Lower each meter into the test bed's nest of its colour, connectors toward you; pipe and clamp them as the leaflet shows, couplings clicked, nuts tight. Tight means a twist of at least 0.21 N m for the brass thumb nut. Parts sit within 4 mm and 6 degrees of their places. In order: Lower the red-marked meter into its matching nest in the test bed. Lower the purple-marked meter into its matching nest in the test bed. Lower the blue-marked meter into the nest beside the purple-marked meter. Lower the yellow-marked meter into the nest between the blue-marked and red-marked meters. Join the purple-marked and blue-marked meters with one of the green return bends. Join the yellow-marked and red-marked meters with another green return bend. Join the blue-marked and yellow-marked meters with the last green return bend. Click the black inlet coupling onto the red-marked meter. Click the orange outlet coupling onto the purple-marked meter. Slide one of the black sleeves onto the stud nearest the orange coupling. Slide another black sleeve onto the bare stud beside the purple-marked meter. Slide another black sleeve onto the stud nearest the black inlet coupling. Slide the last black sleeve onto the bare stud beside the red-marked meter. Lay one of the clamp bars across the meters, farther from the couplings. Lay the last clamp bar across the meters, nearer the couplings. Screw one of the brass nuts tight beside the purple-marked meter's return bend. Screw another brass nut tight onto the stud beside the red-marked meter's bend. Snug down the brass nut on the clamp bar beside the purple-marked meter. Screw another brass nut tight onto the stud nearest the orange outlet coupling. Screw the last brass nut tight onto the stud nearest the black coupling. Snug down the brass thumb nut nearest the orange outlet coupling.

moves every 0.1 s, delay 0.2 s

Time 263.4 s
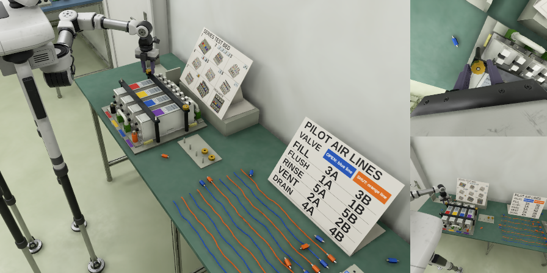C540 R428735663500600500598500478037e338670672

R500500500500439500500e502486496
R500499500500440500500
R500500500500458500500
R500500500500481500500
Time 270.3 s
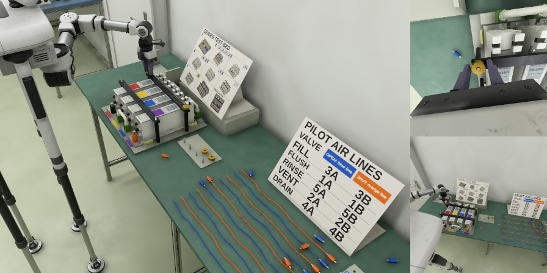C540 R428735663500600500572500431037e338674673

R500501500501438500500
R500500500500439500500
R500500500500439500500e500488497
R500500500500439500500
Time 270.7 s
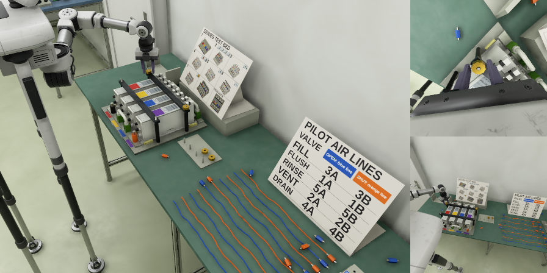C540 R428735663500600500599500511037e338669672

R500500500500441500500
R500500500500458500500
R500500500500481500500
hold
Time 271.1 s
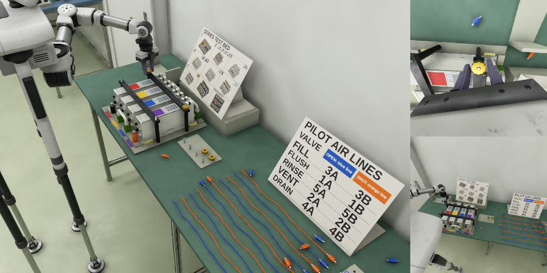C540 R428735663500600500559500581037e339663670

hold
R500500500500501500463
hold
hold
hold
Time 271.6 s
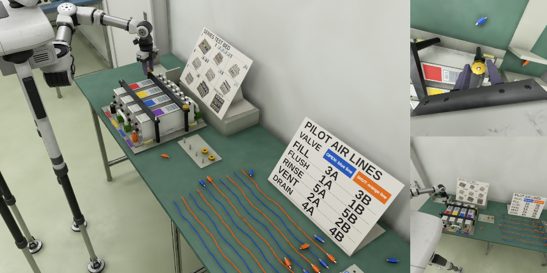C540 R428735663500600500552500585037e339662670

hold
hold
R500500500500501500500
R500500500500519500500
R500500500500543500500
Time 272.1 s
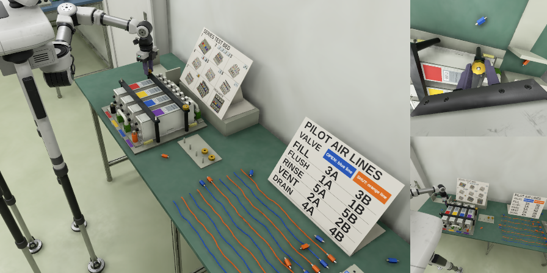C540 R428735663500600500553500585028e339662670

R500500500500557500500
R500500500500561500500
R500500500500561500500e498518505
R500499500500561500500
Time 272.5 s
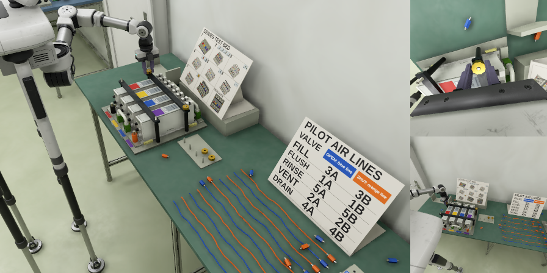C540 R428735663500600500591500541028e338665671

R500499500500561500500
R500499500500561500500
R500499500500561500500
R500499500500562500500
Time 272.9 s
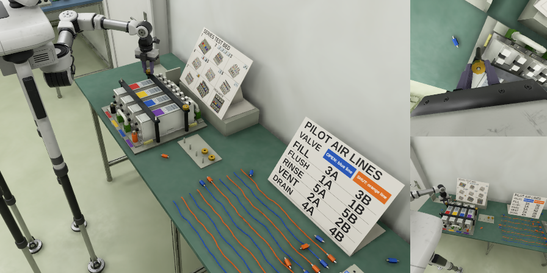C540 R428735663500600500590500457028e338672673

R500499500500562500500
R500499500500561501500
R500499500500561501500e503512502
R500499500500561500500
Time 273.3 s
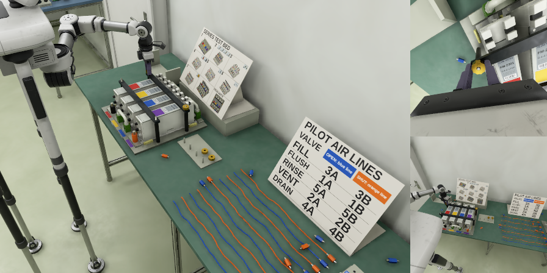C540 R428735663500600500525500403028e337676674

R501499499500561500500
R500499499500561500500
R500499499499562500500
R500499499499562500500
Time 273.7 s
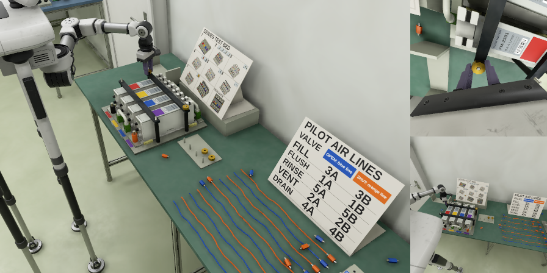C540 R428735663500600500442500418028e338681674

R500499499500561500500
R500499499500561500500
R500499499500561500500
R500499499500562501500
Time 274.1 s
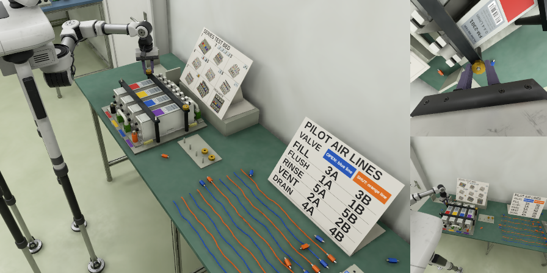C540 R428735663500600500400500492028e338684675

R500499499500562501500
R500499499500561500500e501509501
R500499499500561500500
R500499499500560501500
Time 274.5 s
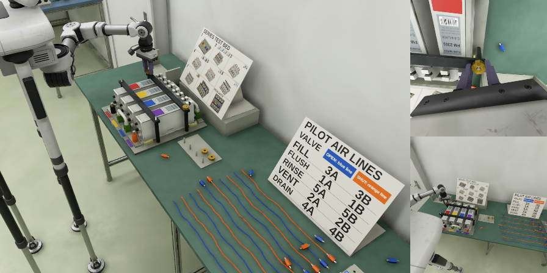C540 R428735663500600500430500571028e338686675

R500499499500542501500
R500499499500519500500
R500499499500504500500
hold
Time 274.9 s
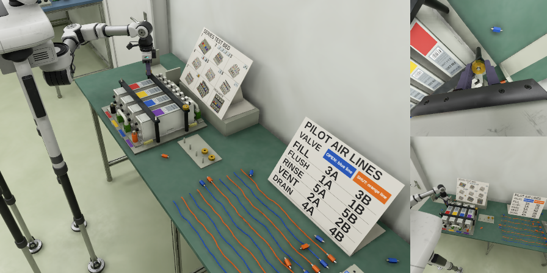C540 R428735663500600500491500600028e339689675

R500499499500499500510
R500499499500499500509
hold
hold
R500500501500498500500
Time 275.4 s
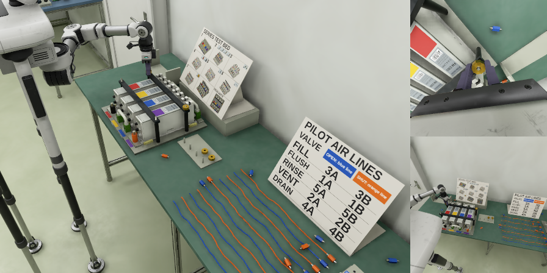C540 R428735663500600500492500600031e339689675

R500500501500480500500
R500500500500457500500
R499500500500442500500
R499500500500438500500
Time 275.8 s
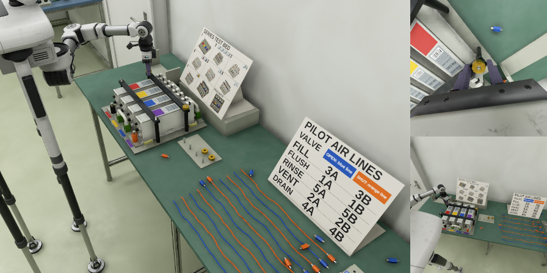C540 R428735663500600500482500598037e339688675

R500500500500438500500
R501500500500438500500
R500500500500438500500
R500500500500438500500e498498500
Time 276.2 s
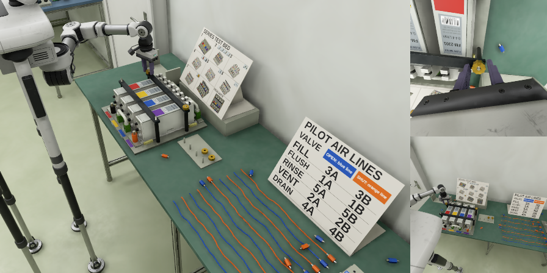C540 R428735663500600500415500552037e339686675

R500500500500438500500
R500500500500438500500
R500500500500439500500
R500500500500439499500
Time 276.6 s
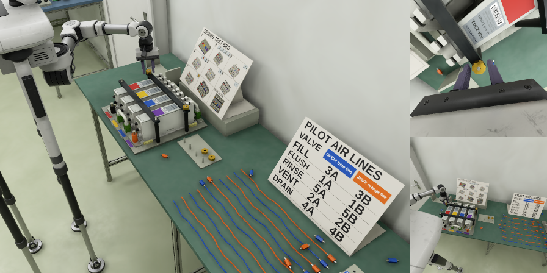C540 R428735663500600500406500467037e339684675

R500500500500438499500
R500500500500438500500
R500499500500438500500
R500499500500438500500
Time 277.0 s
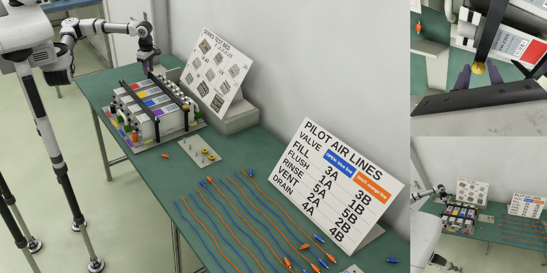C540 R428735663500600500465500406037e338681675

R500500500500438500500e500493499
R500500500500438500500
R500500500500438500500
R500500500500440500500
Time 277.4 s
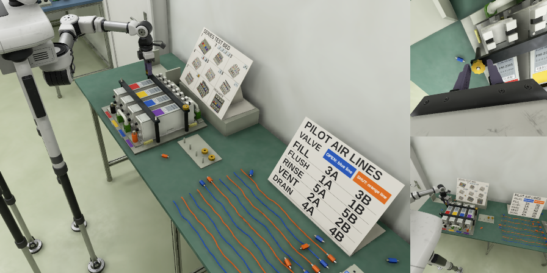C540 R428734663500600500550500413037e338677674

R500500500500458500500
R500500500500481500500
hold
hold
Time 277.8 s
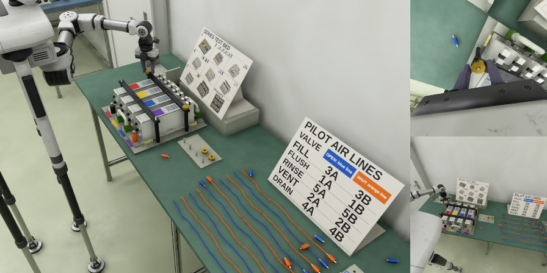C540 R428734663500600500596500473037e338673673

R500500500500501500463
hold
hold
hold
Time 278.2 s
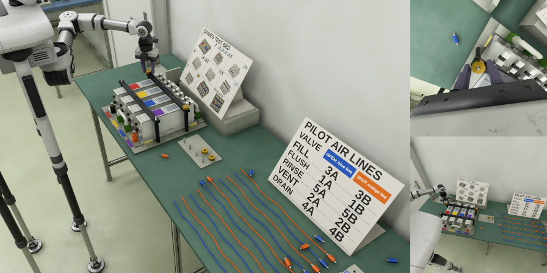C540 R428734663500600500597500477036e338672673

R500500500500501500500
R500500500500517500500
R500500500500538500500
R500500500500552500500e501512502
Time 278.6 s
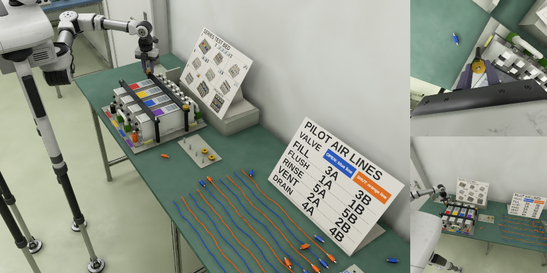C540 R428734663500600500597500475029e338672673

R500500500500555500500
R500500500500555500500
R501500500500555500500
R501500500500555500500
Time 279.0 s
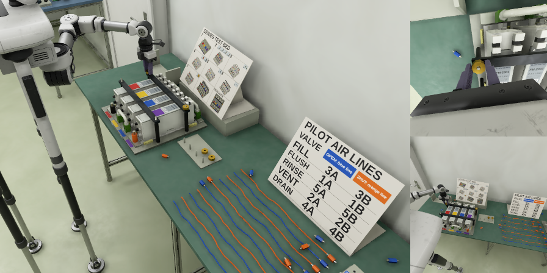C540 R428735663500600500556500417029e338676674

R501500500500555500500
R501500500500555500500
R501500500500555500500
R501500499500555500500
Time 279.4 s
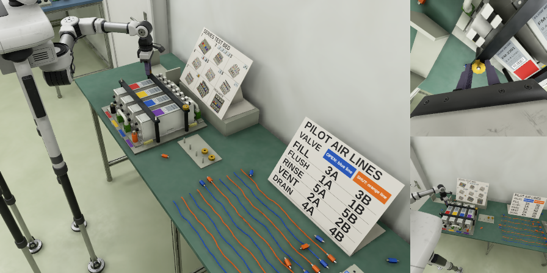C540 R428735663500600500482500402029e338679674

R501500499500555500500e502509501
R501500499500555500500
R500500499500555500500
R500500499500555500500
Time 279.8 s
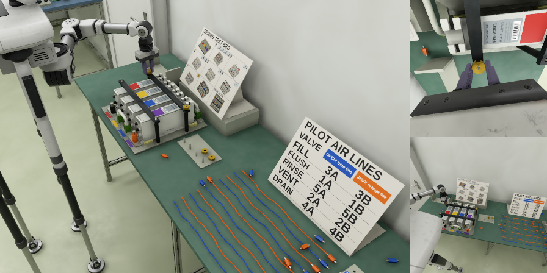C540 R428735664500600500418500443029e338682675

R500499499499555500500
R500499499499545500500
R500499499500531500500
R500500500500519500500
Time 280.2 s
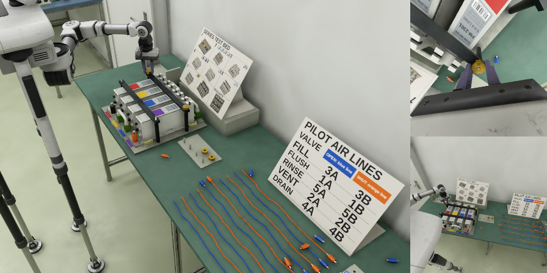C540 R428735663500600500401500515029e338685675

R501500500500512500500
R501500500500508500500
R500500500500507500500
R500500500500508500500
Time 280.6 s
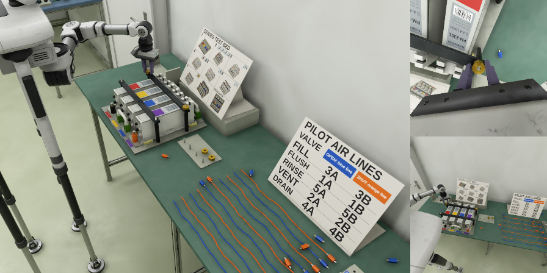C540 R428735663500600500408500539028e338685675

R500500500500508500500
R501500500500507500500
R501500500500507500500
R501500500500508500500
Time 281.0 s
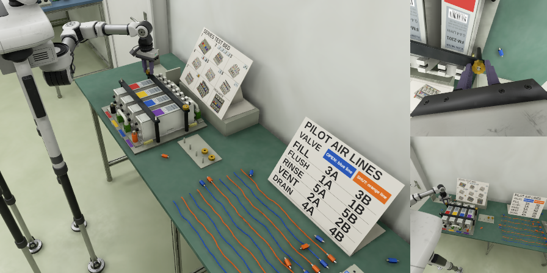C540 R428735663500600500413500548028e338686675

R500500500500508500500
R500500500500508500500
R501500500500508500500
R501500500500508500500
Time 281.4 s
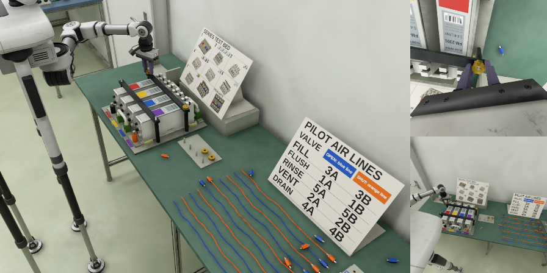C540 R428735663500600500417500556028e339686675

R501500500500508500500
R501500500500508500500
R500500500500508500500
R500500500500508499500
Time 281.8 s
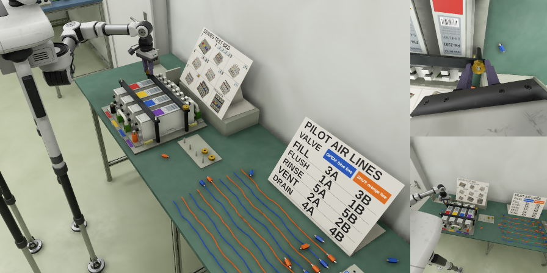C540 R428735663499600500424500565028e339686675

R500500500500499500500
hold
hold
hold
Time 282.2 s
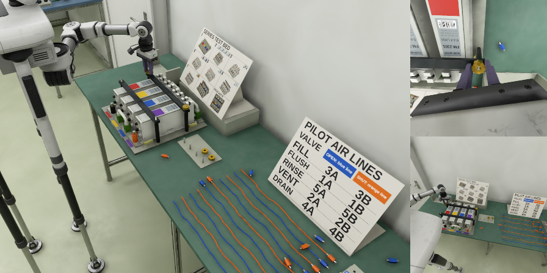C540 R428735663500600500426500567028e339686675

hold
R500500500500503500500
R500500500500506500500
R500500500500506500500
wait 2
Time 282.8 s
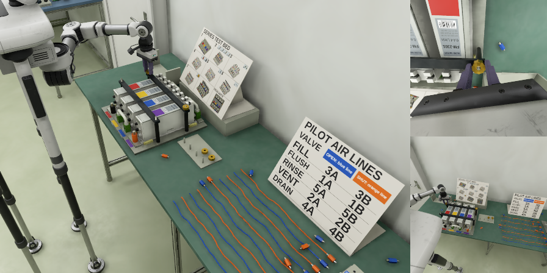C540 R428735663499600500427500568028e339686675

R500500500500502500514
hold
hold
hold
hold
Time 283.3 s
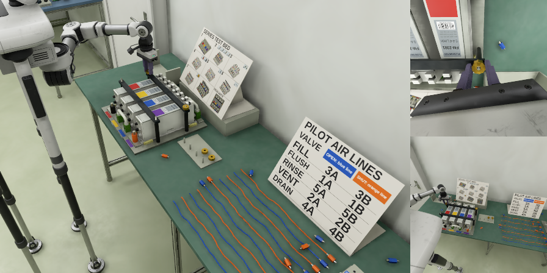C540 R428735663500600500429500570029e339686675

hold
R500498500
R501489499
R502479497500499500500
R508476488500497500500
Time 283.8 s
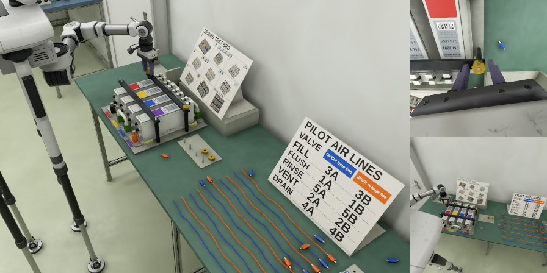C540 R428734663499600500430500571042e339686675

R515480477500495500500
R525488462500492500500
R531495452500489500500
R535499445500488500500
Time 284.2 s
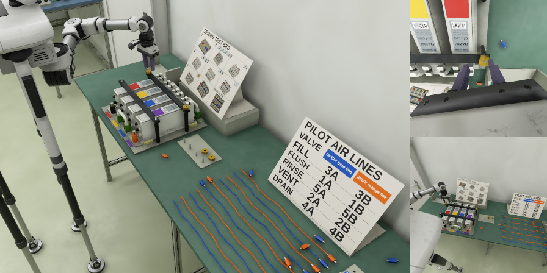C540 R432725657500600500426500567042e347680675

R536500444500488500500
R537500444500488500500
R537499445500487500500
R536499445500487499500
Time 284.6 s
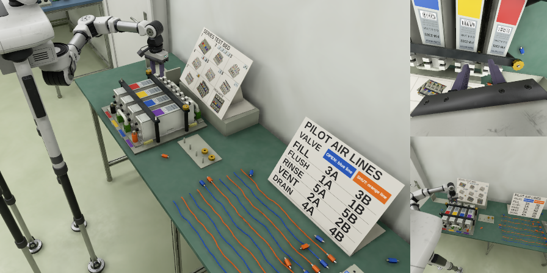C540 R444725637499600500417499556042e362677673

R536500445500488499500
R536500444500488499500
R536499444499488500500
R535499446500488500500
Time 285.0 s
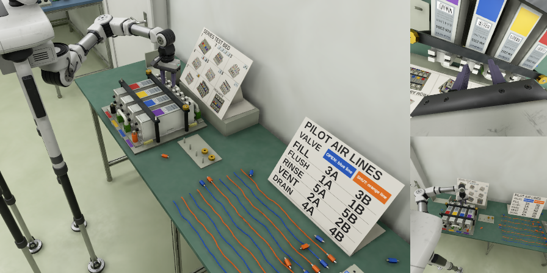C540 R459724615499600500408499540042e385673665

R533500450500489499500
R527503459500491499500
R519505471500493499500
R511508484500496499500
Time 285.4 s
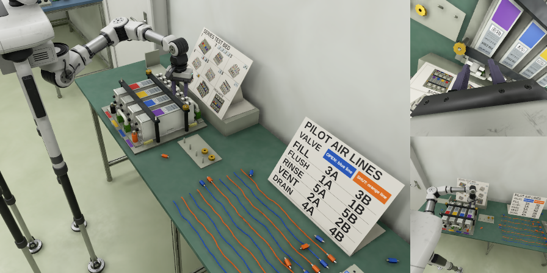C540 R474724592499600500403499524042e405671651

R505510493
hold
R500502500
R500500500
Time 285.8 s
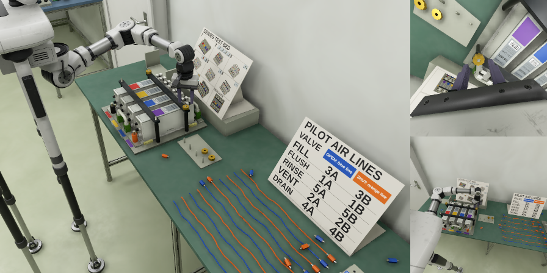C540 R479727584500600500401500517042e412672644

hold
R500502500e499505500
R499509500
R499515499
R499515499499500500500
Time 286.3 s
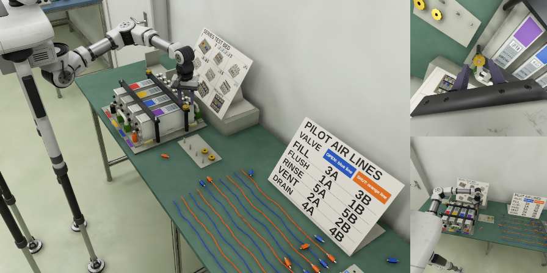C540 R479728584500600500402500517042e412673644

R499513499
R499508500
hold
hold
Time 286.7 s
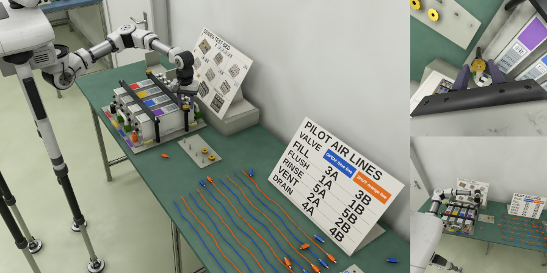C540 R479734583500600499401500517042e412677645

hold
R500500500500500500460
R500500500500500500460
R500500500500500500460
R500500500500500500462
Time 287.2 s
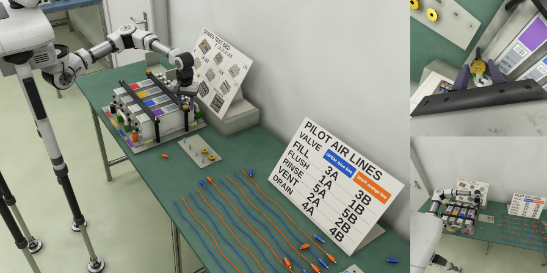C540 R479735583500600499401500517042e412677645

hold
hold
R500500500500504500500
R500500500500512500500
R500500500500518500500
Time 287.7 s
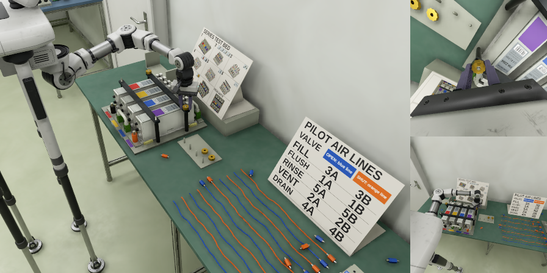C540 R479735583500600499402500517029e412677645

R500500500500520500500
R500500500500517500500
R500500500500512500500
R500500500500509500500
